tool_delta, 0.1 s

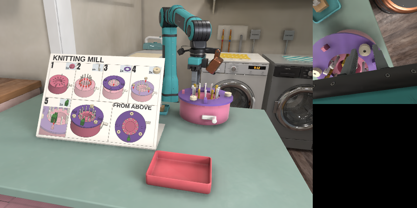R 175 282 1009, 0 100 1, 43 -1 90, 35. Camera 399, 0 35 94, 100 -1 0

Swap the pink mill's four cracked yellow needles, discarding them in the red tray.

R500500500500500563500
